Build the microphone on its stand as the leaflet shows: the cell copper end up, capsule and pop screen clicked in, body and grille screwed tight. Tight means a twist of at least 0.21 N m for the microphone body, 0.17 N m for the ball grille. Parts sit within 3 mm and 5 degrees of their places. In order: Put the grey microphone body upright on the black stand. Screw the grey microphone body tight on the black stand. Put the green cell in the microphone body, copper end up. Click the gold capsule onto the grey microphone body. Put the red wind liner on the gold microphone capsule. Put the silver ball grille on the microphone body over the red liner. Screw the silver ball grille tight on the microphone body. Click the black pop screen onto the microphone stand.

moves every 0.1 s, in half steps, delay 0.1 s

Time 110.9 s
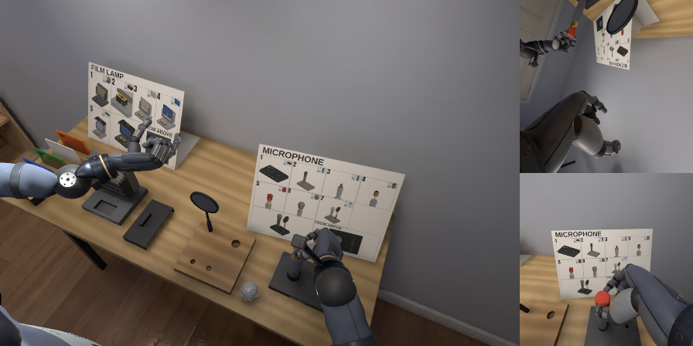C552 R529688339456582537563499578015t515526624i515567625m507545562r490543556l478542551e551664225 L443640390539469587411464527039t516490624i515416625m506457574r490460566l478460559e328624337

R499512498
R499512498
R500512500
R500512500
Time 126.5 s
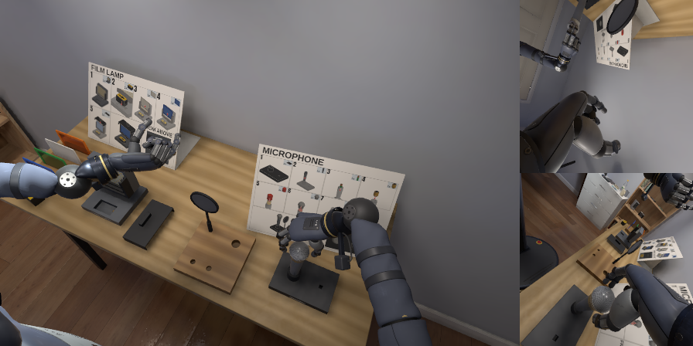C552 R527696340500600501402500518060t515509624i524584625m506584625r490540566l478539559e559647261 L443640390539469587411464527039t516490624i515416625m506457574r490460566l478460559e328624337

R499498498497420499500
R502498499499460498500
R502500499
hold
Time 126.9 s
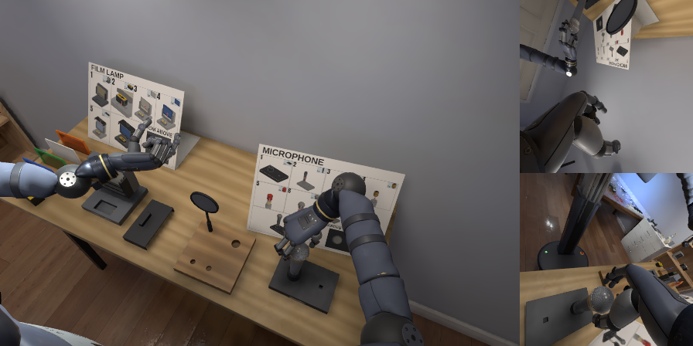C552 R527696340500600501407500462060t515509624i524584625m506584625r490540566l478539559e553644275 L443641390539469587411464527039t516490624i515416625m506457574r490460566l478460559e328624337

hold
hold
hold
hold
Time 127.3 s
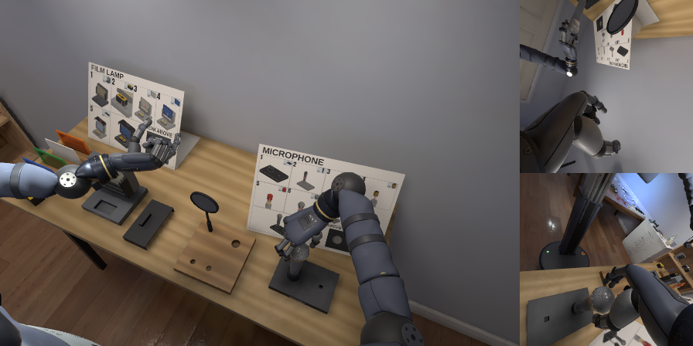C552 R527696340500600500407501462060t515509624i524584625m506584625r490540566l478539559e553644275 L443641390539469587411464527039t516490624i515416625m506457574r490460566l478460559e328624337

hold
R500500500
hold
hold
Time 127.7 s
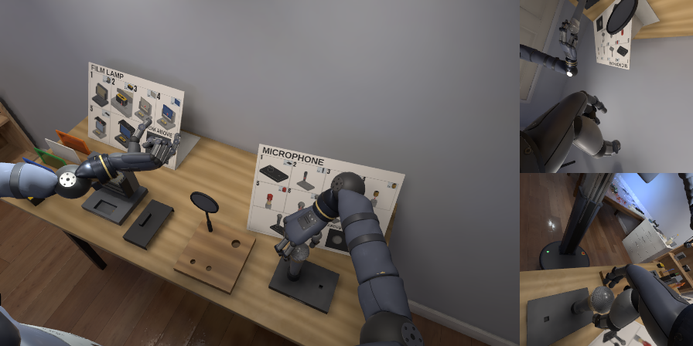C552 R527696340501600500407501462060t515509624i524584625m506584625r490540566l478539559e553644275 L443640390539469587411464527039t516490624i515416625m506457574r490460566l478460559e328624337

Rt500504500i500495500m500496500
Rt500505500m500495500
Rt500505500i500495500m500495500
Rt500504500i500495500m500495500
Rt500504500i500495500m500495500
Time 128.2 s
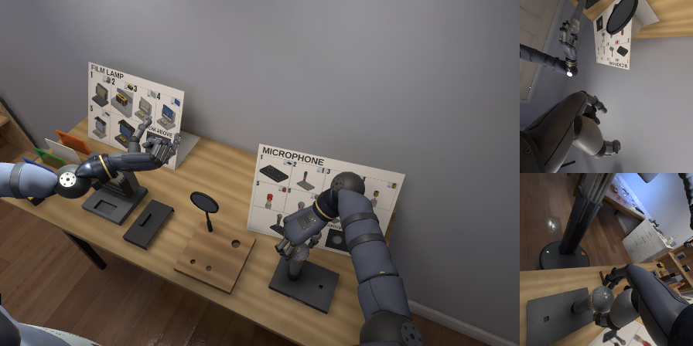C552 R527696340501600500407501462050t515514624i524579625m506579625r490540566l478539559e553644276 L443640390539469587411464527039t516490624i515416625m506457574r490460566l478460559e328624337

Rt500499500i500495500m500495500
R499500498500502500500t500501500i500499500m501500500
R500500500500518500500t501510499i499497500m500497499r500500499l501500499
R502500499500538500500t501520497i499493499m500493498r500500497l501500497
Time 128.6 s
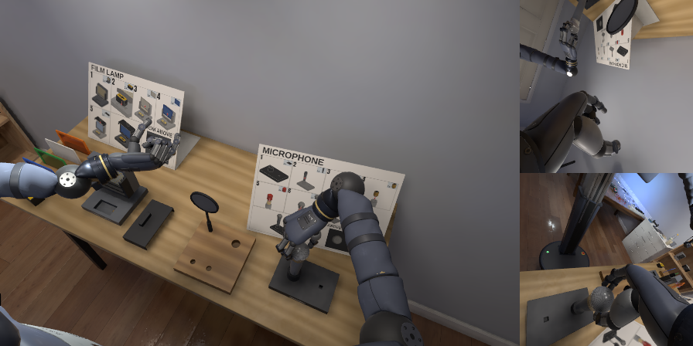C552 R527696340501600500407501464048t515513624i524576625m506576625r490540566l478539559e554644274 L443640390539469587411464527039t516490624i515416625m506457574r490460566l478460559e328624337

R502500499500566500500t502524495i499490498m500490497
R500500500501590502500m500490497r500500497l501500497e534508420
R499500498501602502500t503524495i499488498m500488497r500500497
R499498498503604501500l500500498
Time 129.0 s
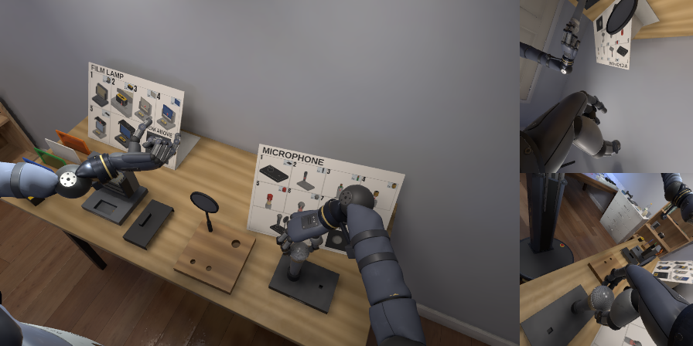C552 R527696340501600500400501508044t514517624i524576625m506575625r490540563l479539556e558646264 L443641390539469587411464527039t516490624i515416625m506457574r490460566l478460559e328624337

R499498498502600499500t504523495r500500497l500500498
R497500499501596502500l500500498
R497500499501596502500t505523495i498488498r500501497l500501498e493530445
R497498499503598501500e466570455
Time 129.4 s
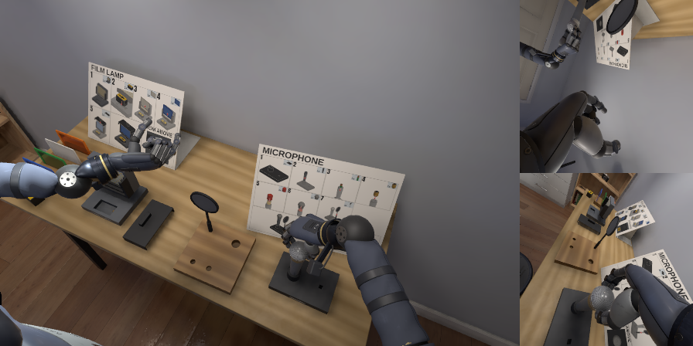C552 R527696340501600499433501574043t513517624i524575625m507575625r490540559l479539554e563646248 L443640390539469587411464527039t516490624i515416625m506457574r490460566l478460559e328624337

R497498499502600499500e454578473
R497498499502600499500t505524495r500501499l500501499
R498500501502600499500
R498498501502602499500
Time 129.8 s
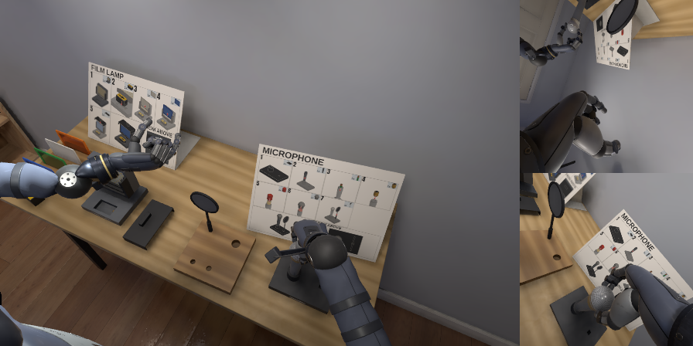C552 R527696340500600500501500600043t514517624i524576625m506575625r490541557l478541552e555660241 L443640390539469587411464527039t516490624i515416625m506457574r490460566l478460559e328623337

R498498501499606498500r499501499l500501499
R498498501499606498500
R497498502501578497500
R497498502501536497500
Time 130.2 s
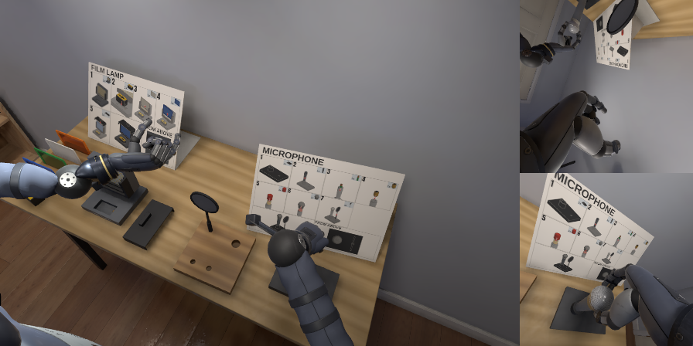C552 R528696340499600500575500566044t515517624i524576625m506575625r490542556l478542551e539673253 L443641390539469587411464527039t516490624i515416625m506457574r490460566l478460559e328623337

hold
R498498501
Rt504522496r500501499
Rt502511499i500494499m500495499
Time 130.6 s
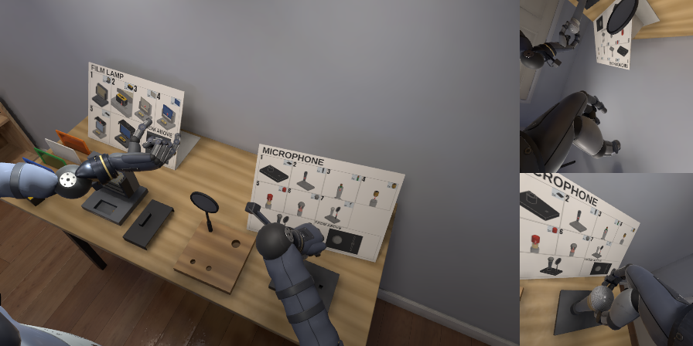C552 R528696340500600500581500559043t515517624i524576625m506575625r490542556l478542551e538674255 L443640389539469587411464527039t516490624i515416625m506457574r490460566l478460559e328623337

R498498501500496500500t499500500i500501500m500501500r500499500
R498498501500488500500t500499500i500502500m500502500r500499501
R498498501500476500500t500498500i500503500m500503500
R498500501500450500500t500497500i500503500m500503500
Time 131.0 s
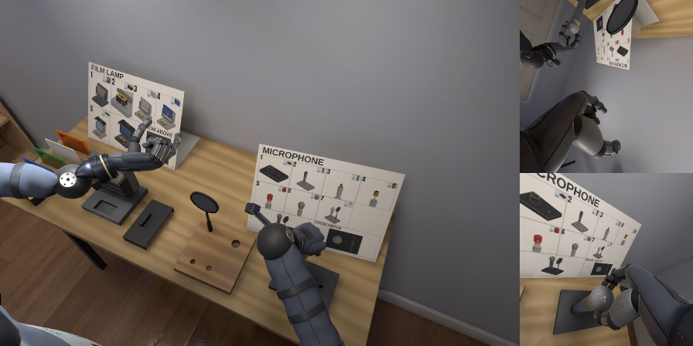C552 R527696340500600500577500564048t514514624i524578625m506577626r490542556l478542551e540673253 L443640390539469587411464527039t516490624i515416625m506457574r490460566l478460559e328623337

R500502500500420500500t500493500i500506500m500507500r500499502l500499502e560460449
R501502497500402500500t500495500r500499504l500499503
R501500497500396500500l501498505
R502498499498396501500t501500500m500501500r500499506l501499503
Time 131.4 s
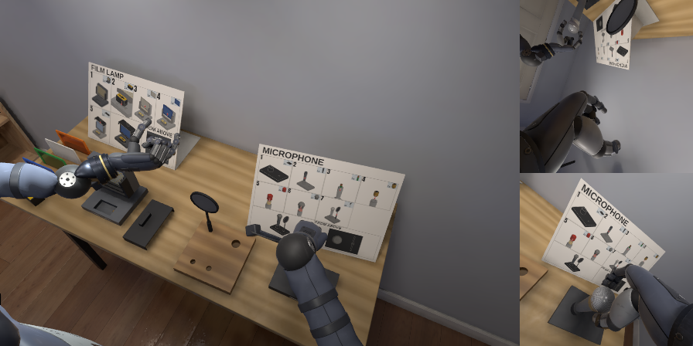C552 R527696340501600499526500597060t514509624i524584625m506584626r490541559l478541553e553663243 L443640390539469587411464527039t516490624i515416625m506457574r490460566l478460559e328624337

R500498500499398503500l501498503
R498500501501400502500r500500504l501499503e543434510
R501500502501404502500r500500502e535436528
R504498499499404503500l500500502
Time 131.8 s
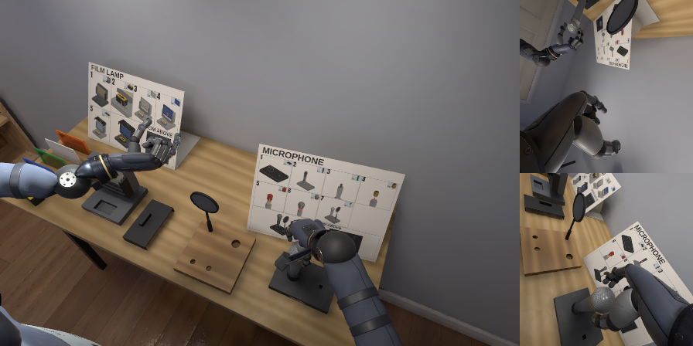C552 R526696340501600499460501592060t515509624i524584625m506585626r490540564l479539557e560653243 L443640390539469587411464527039t516490624i515416625m506457574r490460566l478460559e328624337

R503500498498400501500r500500501
R500500500498396501500
R498498501498396501500
R497500499498396501500
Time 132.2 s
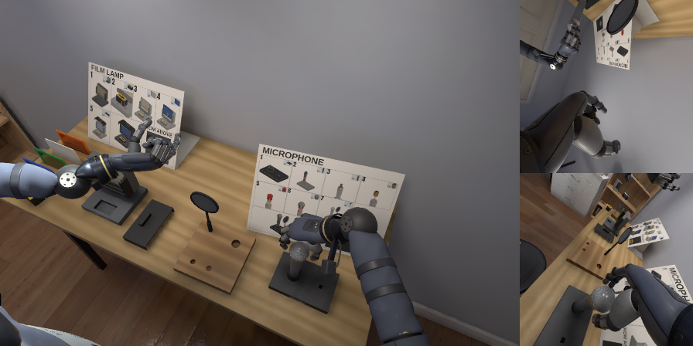C552 R527696340501600500405501531060t515509624i524584625m506585626r490540566l479539559e558648260 L443640389539469587411464527039t516490624i515416625m506457574r490460566l478460559e328623337

R499500498498394501500
R500498500498410501500
R500498500497452499500
R501500497499486498500
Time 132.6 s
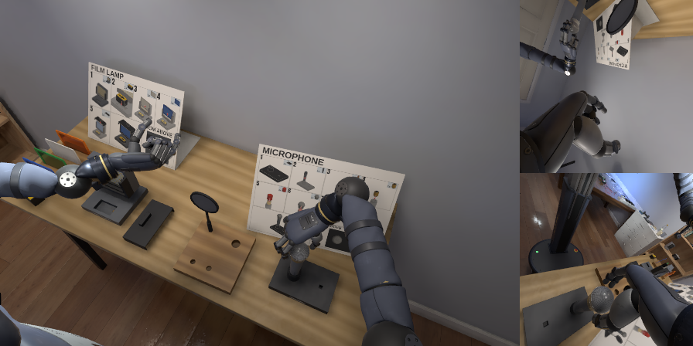C552 R527696340499600501405500468060t515509624i524584625m506585626r490540566l479539559e553646274 L443641390539469587411464527039t516490624i515416625m506457574r490460566l478460559e328623337

hold
hold
hold
Rt500503500i500497500m500497500
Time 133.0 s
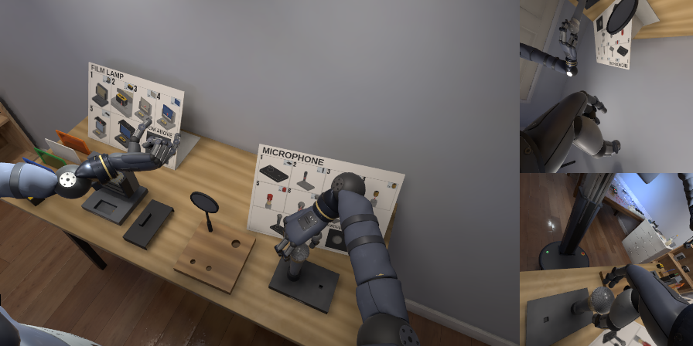C552 R527696339500600500407500462060t515509624i524584625m506585626r490540566l479539559e552646275 L443640389539469587411464527039t516490624i515416625m506457574r490460566l478460559e328623337

Rt500505500i500495500m500495500
Rt500505500i500495500m500495500
Rt500505500i500495500m500495500
Rt500499500i500495500m500495500
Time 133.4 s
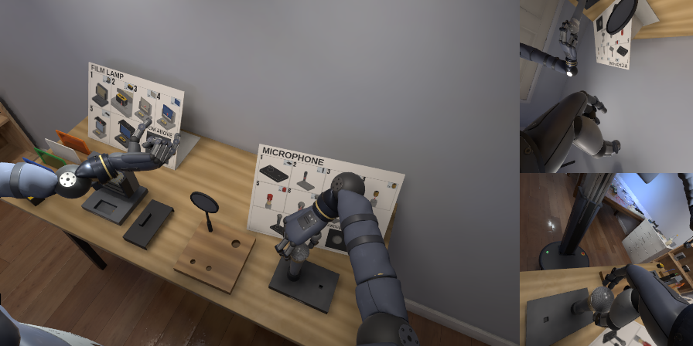C552 R527696340500600500407500462052t515513624i524580625m506580626r490540566l479539559e552646275 L443641390539469587411464527039t516490624i515416625m506457574r490460566l478460559e328624337

Rt500499500i500495500m500495500
Ri500495500m500495500
Rt500504500i500499500m500498499
Rt501513499i499495499m500495498r500501498l500500499
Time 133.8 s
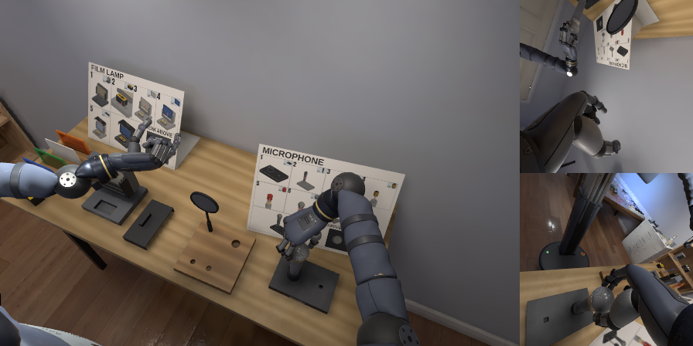C552 R527696340500600500407500462047t515512624i524574626m506575626r490540566l479539559e552646275 L443640390539469587411464527039t516490624i515416625m506457574r490460566l478460559e328624337

Rt501522497i499491498m500491497r500500497l501500497
Rt501524496i499489498m500489497r500500497
R500498500500514500500t501524495i499487497m500487496r500500497l501501497
R500498500500532500500r500500497
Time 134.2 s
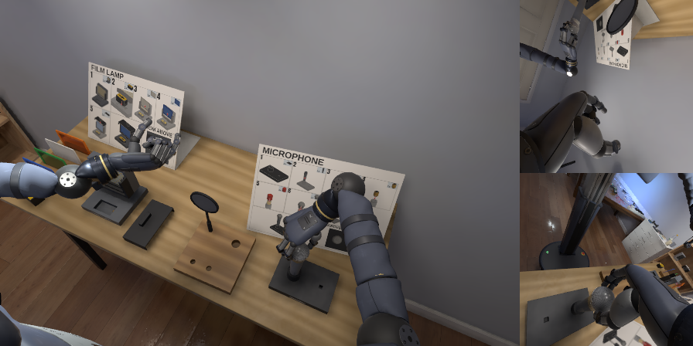C552 R527696340500600500407500463044t515515625i524574625m506575625r490540563l479539557e553646274 L443641390539469587411464527039t516490624i515416625m506457574r490460566l478460559e328623337

R501500502500560500500r500500497l500500498e525506450
R501500502500588500500t502524495r500500497l500500498
R501500502502602499500
R501500502502604499500r500501497l500501498
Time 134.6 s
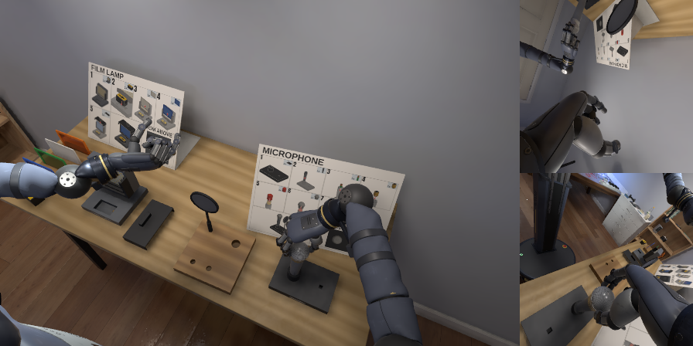C552 R527696340501600499400501505044t515515624i524574625m507575625r490540560l479540554e557647265 L443640390539469587411464527039t516490624i515416625m506457574r490460566l478460559e328624337

R503498501503602501500
R503500501503600501500
R500500500503600501500t503524495m499487497r500501499l500501499e494526439
R500498500502598499500e468564454
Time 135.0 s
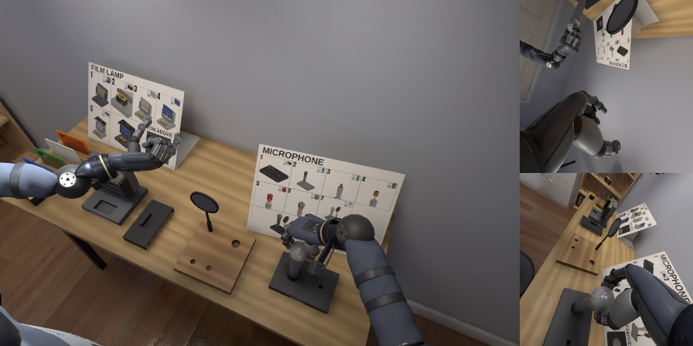C552 R527696340501600499431501573043t515515624i524573625m507575625r490541557l478541552e562648248 L443640390539469587411464527039t516490624i515416625m506457574r490460566l478460559e328624337

R500498500502600499500e458570472
R502500499500604500500r499501499
R500500500500604500500
R500500500501604497500
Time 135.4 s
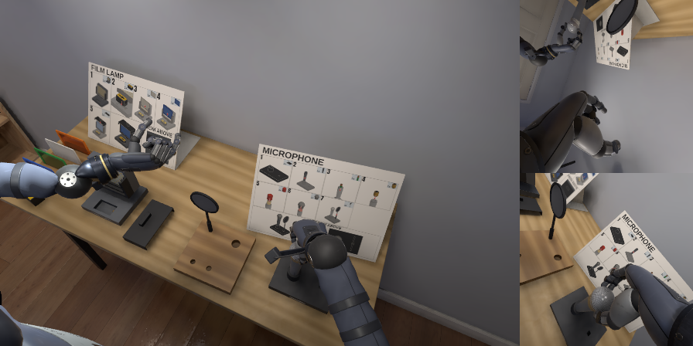C552 R527696340500600499500501600043t515516624i524574625m506575625r490542556l478541551e554661241 L443640390539469587411464527039t516490624i515416625m506457574r490460566l478460559e328624337

R502498499501606497500
R501498497499606498500
R499498498499578498500
R497498499499536498500
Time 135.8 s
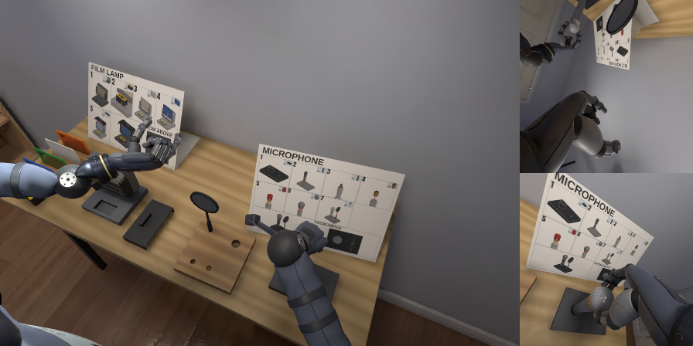C552 R528696340500600500571500571043t516515624i524574625m506574626r490542556l478542551e541673251 L443641390539469587411464527039t516490624i515416625m506457574r490460566l478460559e328624337

hold
hold
Rt502522496i498488498
R499498498499498498500t501511498i499494499m500494498
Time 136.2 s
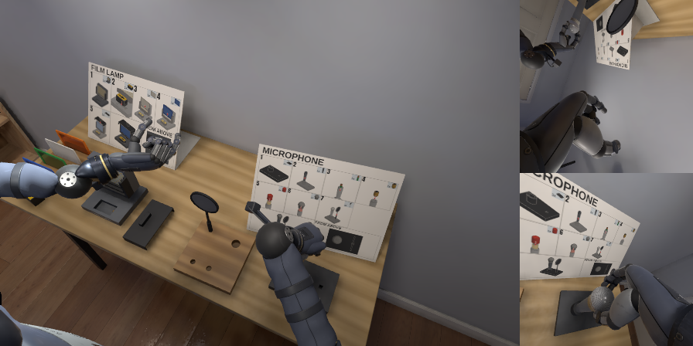C552 R528696340500600500581500559043t515516624i524574625m506574626r490542556l478542551e537675255 L443640390539469587411464527039t516490624i515416625m506457574r490460566l478460559e328624337

R499498498500494500500t499500500i501500500m500501500
R499498498500484500500t500499500i500501500m500502500
R499500498500468500500t500498500i500503500m500503500
R499500498500438500500t500497500i500503500m500503500
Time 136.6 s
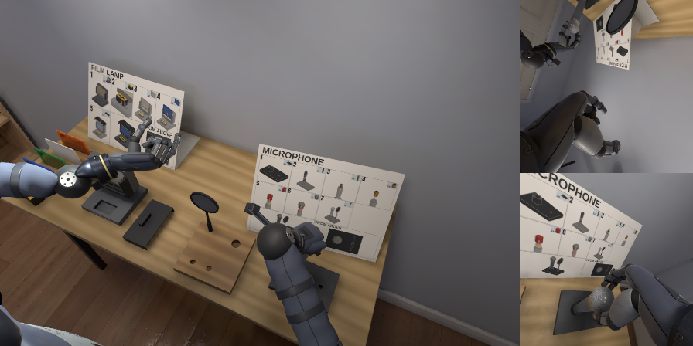C552 R527696340501600500575500566048t516514624i525576625m506577626r490542556l478542551e540674252 L443640390539469587411464527039t516490624i515416625m506457574r490460566l478460559e328624337

R499500498498410501500t499493500i500508500m500508500r500499502l500499501
R502500499498398501500t500496500r500499504l501497503e570440447
R502500499500396500500i499505500m500504500l501498505
R500498500501398502500r500499506
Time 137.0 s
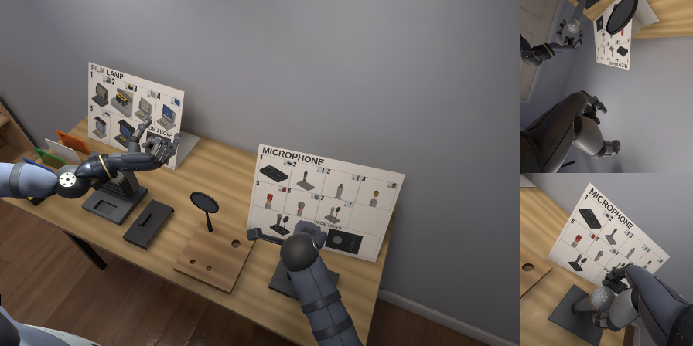C552 R527696340501600499528501596060t515508624i524583625m506584626r490541558l478540553e550666244 L443640390539469587411464527039t516490624i515416625m506457574r490460566l478460559e328624337

R500498500501400502500t500501500l500500502
R501498502501402502500r500499505l500500502e535446518
R501500502499404503500r500500502e531444537
R503500501499402503500r500500502l501500502
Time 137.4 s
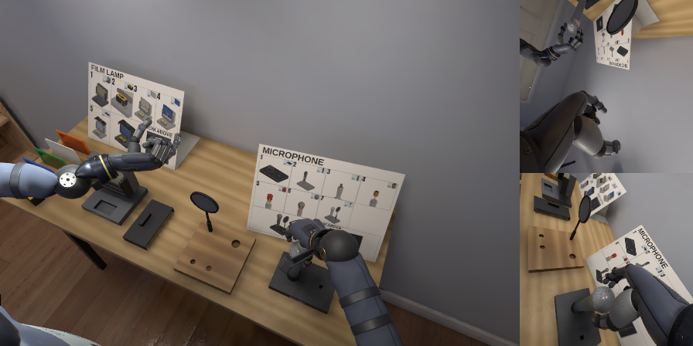C552 R527696340502600499454501589060t515509624i524584625m506585626r490540564l478539557e559654243 L443641390539469587411464527039t516490624i515416625m506457574r490460566l478460559e328624337

R503500501499398503500
R498498501498396501500l500500502
R498498501498394501500l500500501
R499500498498394501500
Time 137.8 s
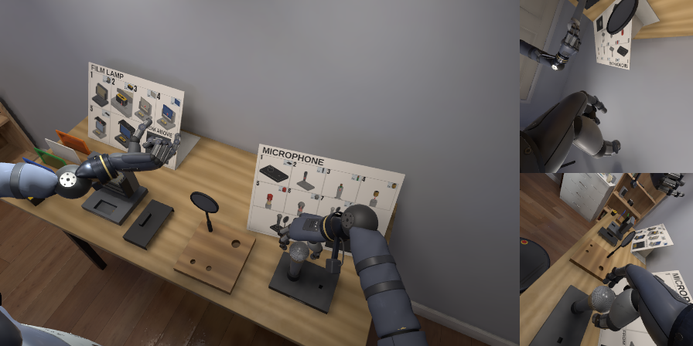C552 R527696340501600500403501524060t515509624i524584625m506585626r490540566l478539559e557649262 L443640390539469587411464527039t516490624i515416625m506457574r490460566l478460559e328624337

R499498498498396501500
R500498500497426499500
R500498500499468498500
hold
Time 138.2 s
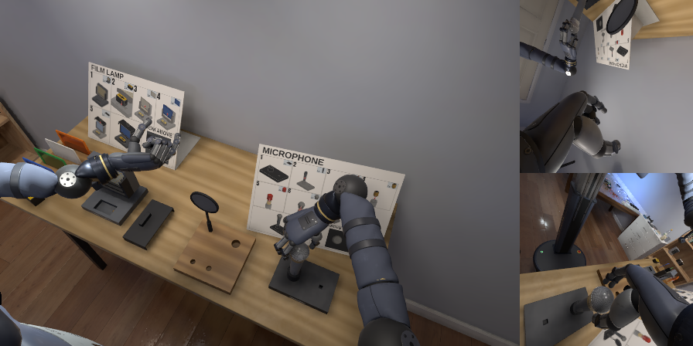C552 R527696340500600500406500465060t515509624i524584625m506585626r490540566l478539559e552647275 L443641390539469587411464527039t516490624i515416625m506457574r490460566l478460559e328624337

hold
hold
hold
Rt500505500i500495500m500495500
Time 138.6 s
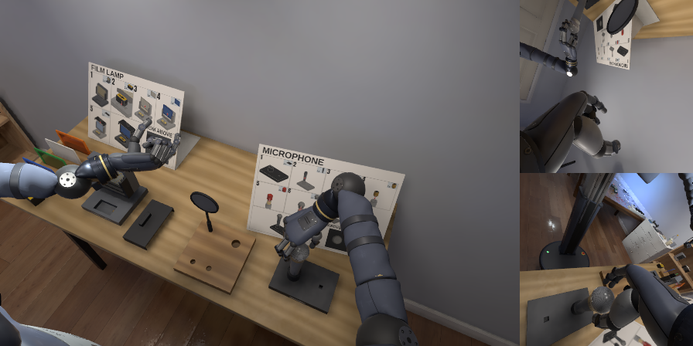C552 R527696340500600500407500462060t515509624i524584625m506585626r490540566l478539559e552646275 L443640389539469587411464527039t516490624i515416625m506457574r490460566l478460559e328624337

hold
Rt500505500i500495500m500495500
Rt500504500i500495500m500494500
Rt500499500i500495500m500494500
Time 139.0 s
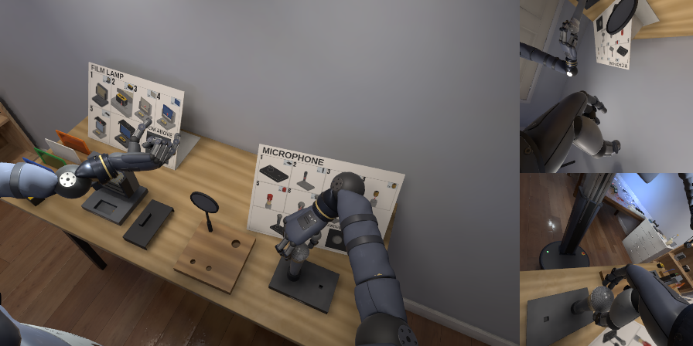C552 R527696340500600500407501462050t515514625i524579625m506579626r490540566l478539559e552646275 L443640390539469587411464527039t516490624i515416625m506457574r490460566l478460559e328624337

Ri500495500m500494500
Rt500502500i500499500m500498499
Rt500512499i500496499m500495498r500500498l501500499
Rt501521497i499492499m500491497r500500497l501500497
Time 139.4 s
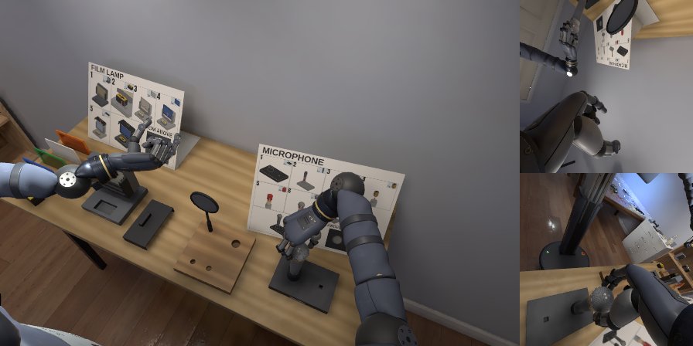C552 R527696340500600500407500462048t515513625i524575626m506575626r490540566l478539559e552646275 L443640390539469587411464527039t516490624i515416625m506457574r490460566l478460559e328624337

Rt502524496i499489498m500489497
R500500500500506500500r500500497l501500497
R500500500500520500500t502524495i499487497m500487496r500500497e511498483
R500500500500542500500r500500497l501501498
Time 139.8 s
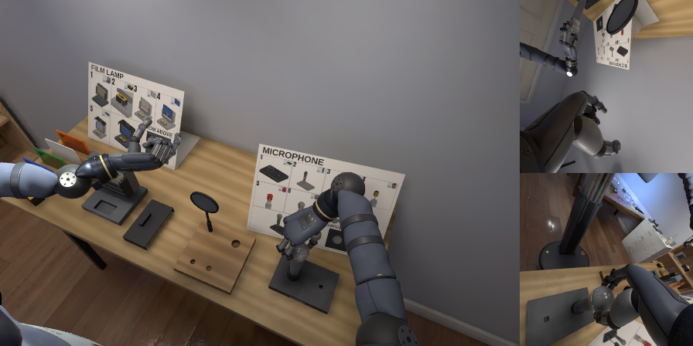C552 R527696340501600500406501466044t515516625i524575625m506575625r490540563l479539556e553646274 L443641390539469587411464527039t516490624i515416625m506457574r490460566l478460559e328624337

R500500500500572500500r500500497l500500498
R500500500500594500500
R502500499501602502500i498488498r500501497l500500498
R502500499503604501500
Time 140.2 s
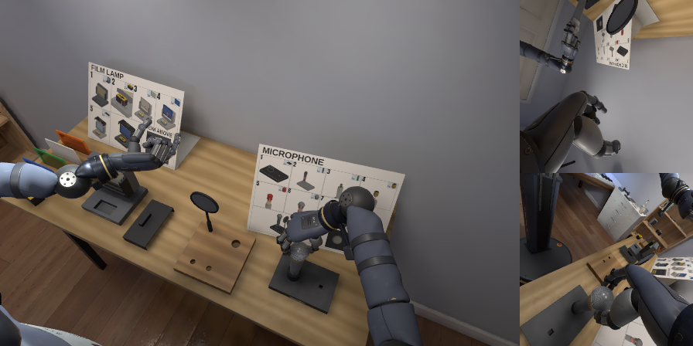C552 R527696340501600499402501522044t515516624i524574625m506574625r490540559l479539553e558649258 L443640390539469587411464527039t516490624i515416625m506457574r490460566l478460559e328624337

R502500499502602499500
R499500498503598501500t503524495r500501498l500501499e508508432
R499500498503598501500e482542447
R500500500502600499500e460568461
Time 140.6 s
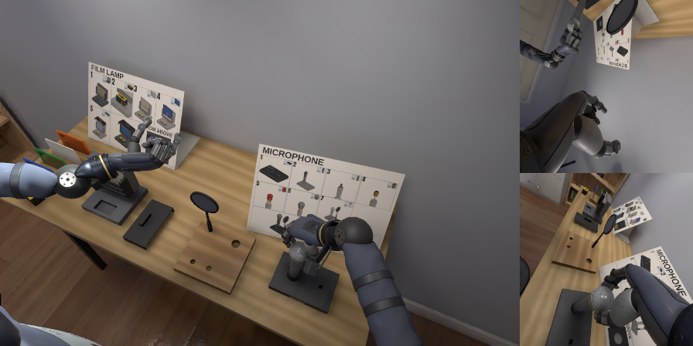C552 R527696340500600499444501583044t514516624i524575625m506574625r490541557l479540552e559653244 L443640390539469587411464527039t516490624i515416625m506457574r490460566l478460559e328624337

R500500500500602500500t504524495r499502499l500501499
R499500498500604500500
R499500498501604497500e444562524
R500500500501604497500
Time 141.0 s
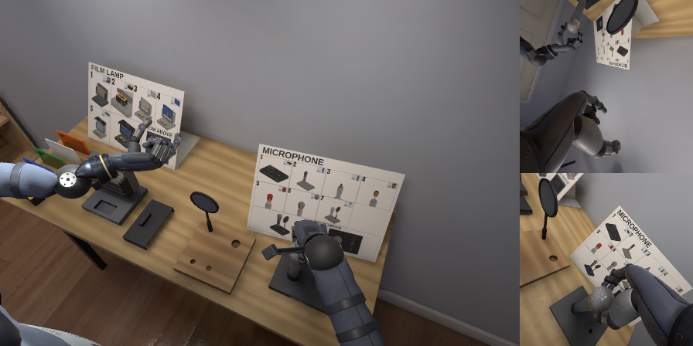C552 R527696340499600499508501600044t514516624i524575625m506575625r490543556l478541551e553663242 L443640390539469587411464527039t516490624i515416625m506457574r490460566l478460559e328623337

R500500500501604497500
R497498499499598498500
R497498499499562498500
R498498501499524498500
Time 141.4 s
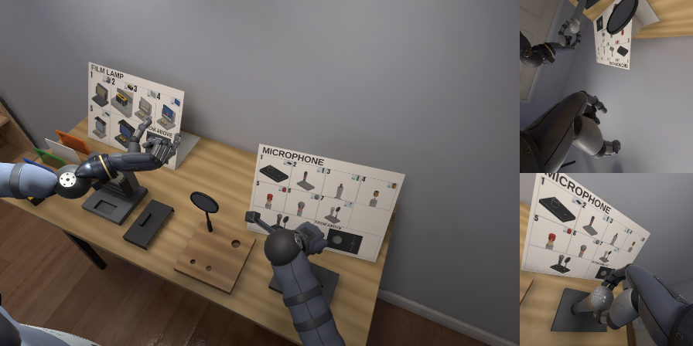C552 R528696340499600500574500567044t515516624i524575625m506574625r490543556l478541551e538675252 L443640389539469587411464527039t516490624i515416625m506457574r490460566l478460559e328624337

R497498499499504498500
hold
Rt503518497i499490498m500490498
R498498501499498498500t500506499i500497499m500497499
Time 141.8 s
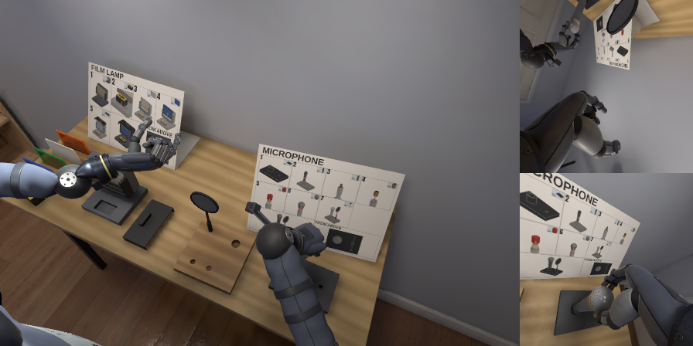C552 R528696340500600500581500559044t515516624i524575625m506574625r490543556l478541551e535676254 L443640390539469587411464527039t516490624i515416625m506457574r490460566l478460559e328624337

R498498501499494498500t500499500i500501500m500501500
R498500501500484500500t500498500i500502500m500502500
R498500501500468500500t500497500i500503500m500503500
R498500501500438500500t500496500i500504500m500504500e549470458
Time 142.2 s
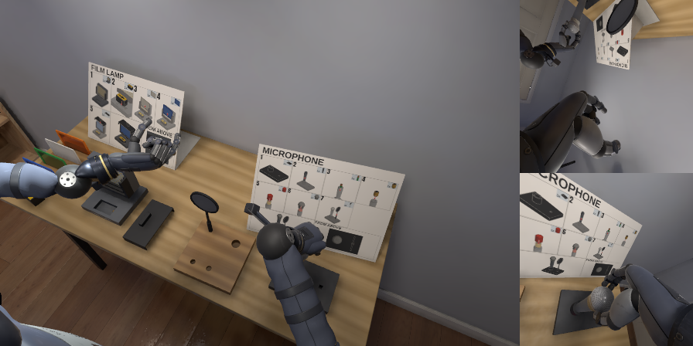C552 R527696340500600500575500566049t515513624i524577625m506577626r490543556l478541551e538675252 L443640390539469587411464527039t516490624i515416625m506457574r490460566l478460559e328624337

R500500500498410501500t500494500i500507500m500508500r500498504l500499503
R501500497498398501500t500497500m500506500r500499504
R501500497501396502500r500498507l501498506
R502500499501398502500l501499503
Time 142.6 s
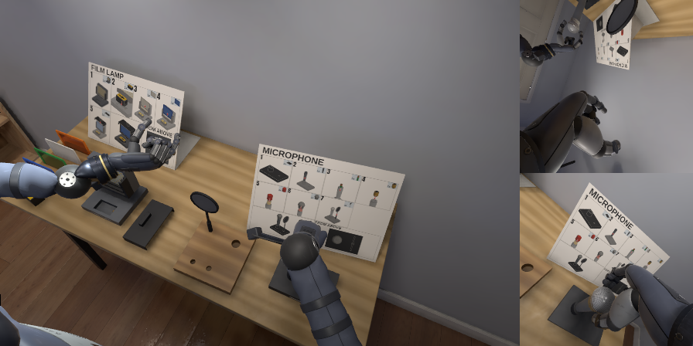C552 R527696340501600499518501598060t515509624i524584625m506584626r490541559l478540554e552664242 L443640390539469587411464527039t516490624i515416625m506457574r490460566l478460559e328624337

R502500499501400502500r500500503
R501498502499400503500r500500502l500500502
R501500502498400501500r500500502
R503500501499398503500
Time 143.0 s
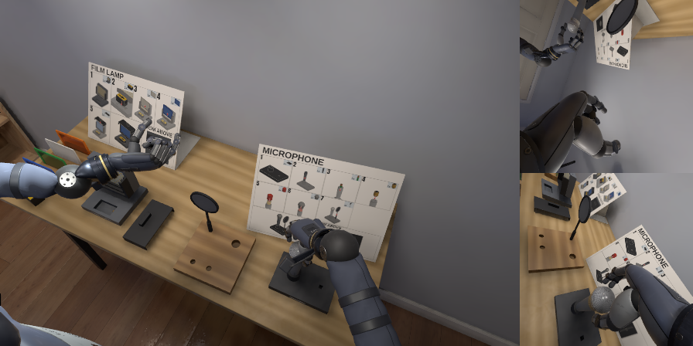C552 R527696340501600499454501589061t515509624i524585625m506585626r490541564l478539557e558656244 L443640390539469587411464527039t516490624i515416625m506457574r490460566l478460559e328624337

R500500500499396503500r500500501l501500502
R500498500501396502500
R499500498498396501500r500500501
R499500498497396499500
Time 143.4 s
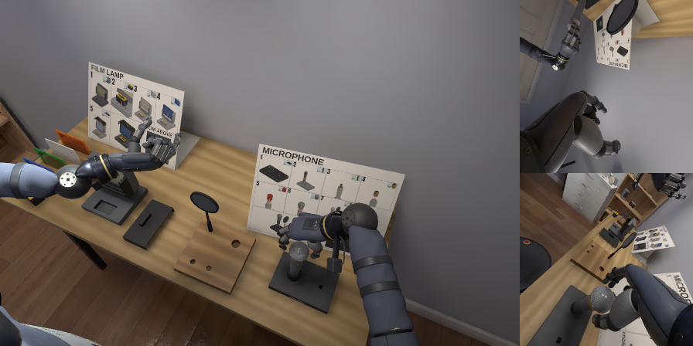C552 R527696340500600501402500522061t515509624i524585625m506585626r490540566l479539559e555652263 L443640390539469587411464527039t516490624i515416625m506457574r490460566l478460559e328624337

R499498498497398499500
R500498500497430499500
R500498500499472498500
R501500497499494498500
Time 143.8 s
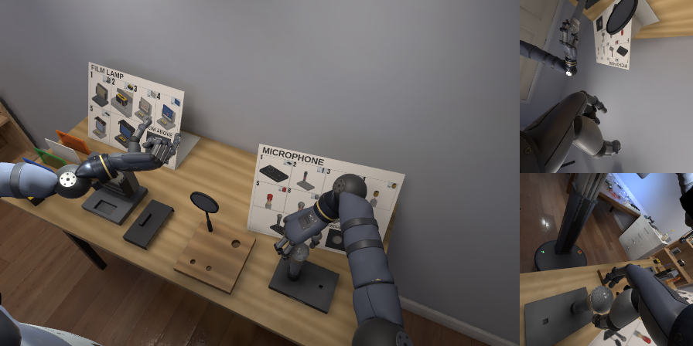C552 R527696340500600500407500464061t515509624i524585625m506585626r490540566l479539560e550649275 L443641390539469587411464527039t516490624i515416625m506457574r490460566l478460559e328624337

hold
Rt500503500i500497500m500497500
Rt500505500i500495500m500495500
Rt500505500i500495500m500495500
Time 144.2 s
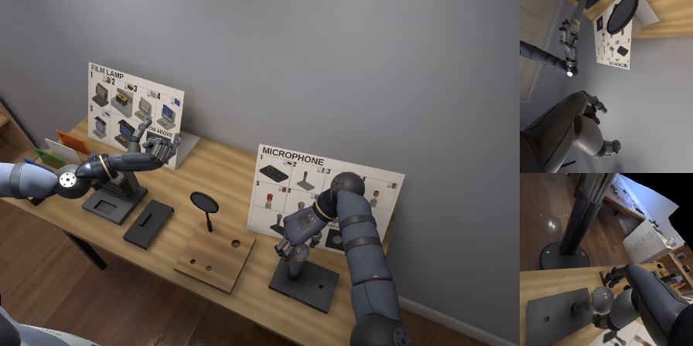C552 R527696340500600500408500462058t515510624i524583625m506583626r490540566l479539560e550649276 L443640389539469587411464527039t516490624i515416625m506457574r490460566l478460559e328624337

Rt500504500i500495500m500495500
Rt500504500i500495500m500494500
Rt500499500i500495500m500494500
Ri500495500m500494500
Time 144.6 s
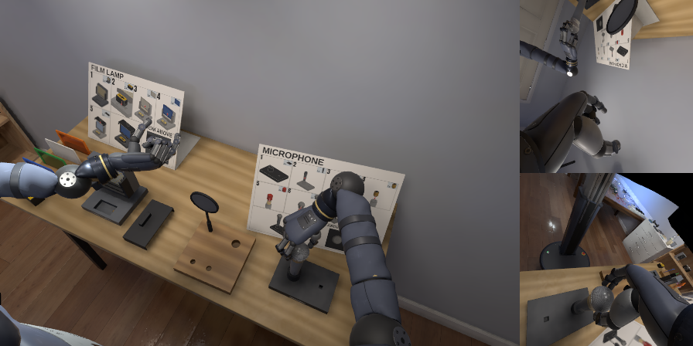C552 R527696340501600500407500462048t515514625i524577625m506576626r490540566l479539560e550649276 L443640390539469587411464527039t516490624i515416625m506457574r490460566l478460559e328624337

Rt501507500i499497500m500497499r500500499
Rt501517498i499495499m500494498r500500497l500500498
Rt502526495i499491498m500491496
Ri499490498m500490497r500500497l501500497
